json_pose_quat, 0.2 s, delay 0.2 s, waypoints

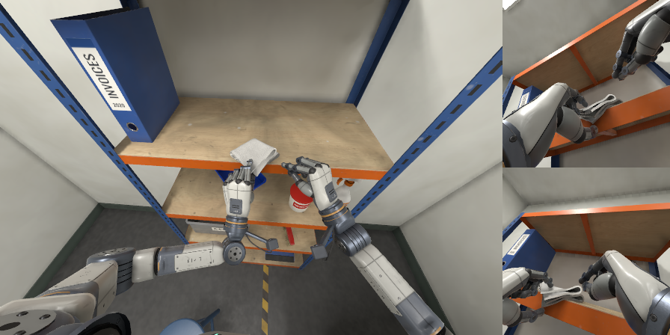R 427 -63 1339, 69 70 -18, 26 -1 97, 0, tips 10 45 122, 21 49 125, 6 44 68, -10 41 61, -21 40 55. L 448 34 1290, 99 -16 -4, -6 -13 -99, 27, tips 15 -17 124, 15 -76 125, 6 -43 74, -10 -40 66, -21 -39 60. Camera 119 7 1666, 67 6 -74, 8 -100 0
{"right": {"position": [0.427, -0.063, 1.339], "rotation": [0.186, 0.356, 0.680, 0.613], "gripper": 0.000, "thumb": [0.010, 0.045, 0.122], "index": [0.021, 0.049, 0.125], "middle": [0.006, 0.044, 0.068], "ring": [-0.010, 0.041, 0.061], "little": [-0.021, 0.040, 0.055]}, "left": {"position": [0.448, 0.034, 1.290], "rotation": [0.412, -0.505, 0.516, -0.556], "gripper": 0.027, "thumb": [0.015, -0.017, 0.124], "index": [0.015, -0.076, 0.125], "middle": [0.006, -0.043, 0.074], "ring": [-0.010, -0.040, 0.066], "little": [-0.021, -0.039, 0.060]}}

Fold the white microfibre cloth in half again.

{"right": {"position": [0.426, -0.062, 1.339], "thumb": [0.012, 0.046, 0.122], "index": [0.021, 0.048, 0.125], "little": [-0.021, 0.040, 0.056]}, "left": {"position": [0.453, 0.040, 1.302], "rotation": [0.340, -0.567, 0.445, -0.605], "gripper": 0.017, "thumb": [0.015, -0.026, 0.123], "index": [0.016, -0.066, 0.124], "middle": [0.006, -0.043, 0.072], "ring": [-0.010, -0.040, 0.065], "little": [-0.021, -0.039, 0.059]}}
